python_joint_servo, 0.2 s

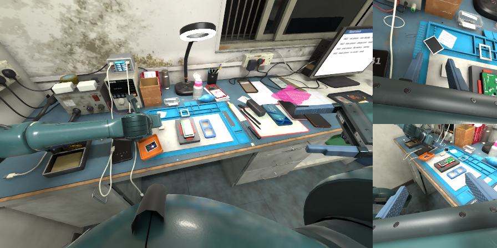R joints -26 40 65 124 126 -93 126, 272 -354 212, 47 81 -34, 88 -46 12, 110. L joints 80 29 -97 111 -154 76 94, 539 55 66, 77 -7 -64, -4 -100 7, 44. Torso joints 280. Camera 109 -16 451, 70 -14 -70, -20 -98 0
right.servo_j([-0.454, 0.702, 1.137, 2.172, 2.200, -1.631, 2.207])
right.gripper.move(0.110)
left.servo_j([1.398, 0.506, -1.697, 1.938, -2.682, 1.322, 1.633])
left.gripper.move(0.044)
torso.move(0.280)

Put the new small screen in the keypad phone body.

right.servo_j([-0.454, 0.703, 1.137, 2.172, 2.201, -1.631, 2.208])
left.servo_j([1.395, 0.400, -1.673, 1.829, -2.644, 1.462, 1.710])
